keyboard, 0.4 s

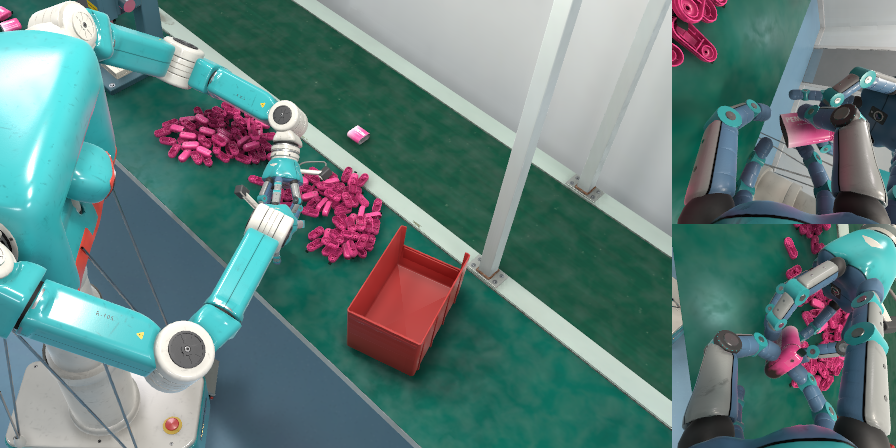R -74 1260 1036, 3 74 67, 100 -2 -2, 13, tips 0 -13 112, 84 0 118, 0 13 112, -75 0 121. L -74 1284 1062, -6 49 -87, 69 -61 -39, 39, tips 0 27 123, 26 0 123, 0 -26 123, -26 0 123. Camera 1376, 3 77 63, 100 -3 0

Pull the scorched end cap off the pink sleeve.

R> x13 L> a1 r8 s4 k13 q1 x1
